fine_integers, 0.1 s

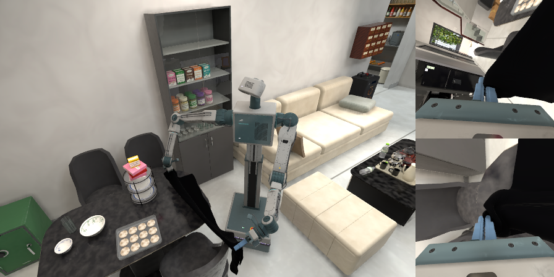R 171 -748 886, -40 -31 -86, 58 64 -50, 2. L 868 10 1103, 60 -72 -34, -46 3 -89, 3. Camera 1448 114 2162, -79 -28 -55, -28 96 -8
17137,-74778,88647,-10388,-25950,6508,249,86758,950,110258,-11861,21011,-16725,284

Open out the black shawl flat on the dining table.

16204,-72407,88160,-10516,-26019,6753,0,85751,3638,110477,-11647,21045,-16758,28
